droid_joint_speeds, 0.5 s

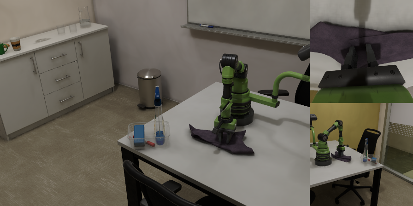R joints -18 54 122 1 4 -2, 248 81 29, 0 0 -100, 30 -96 0, 26. Camera 1471 820 960, -64 -62 -46, -67 74 -6

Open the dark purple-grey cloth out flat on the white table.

[0.00, 0.10, -0.04, 0.05, -0.08, -0.01, 0.72]
